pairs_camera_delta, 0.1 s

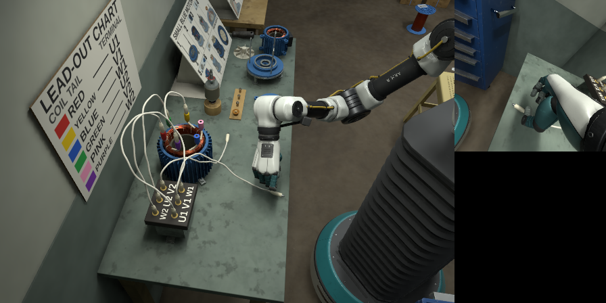R 144 93 1029, 21 71 68, -26 70 -66, 13, tips 17 27 107, 17 67 108, 6 43 74, -10 40 66, -21 39 59. Base. Camera 911, 0 -64 -77

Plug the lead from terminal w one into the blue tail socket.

position x=+6 y=+19 z=+17 rotation rx=+0.6 ry=+2.1 rz=-0.4 grip=+1 thumb thumb_x=+0 thumb_y=-1 thumb_z=+0 index index_x=+0 index_y=+0 index_z=+0 middle middle_x=+0 middle_y=+0 middle_z=+0 little little_x=+0 little_y=+0 little_z=+0 | base forward=+0 left=+0 turn_left=+0.0
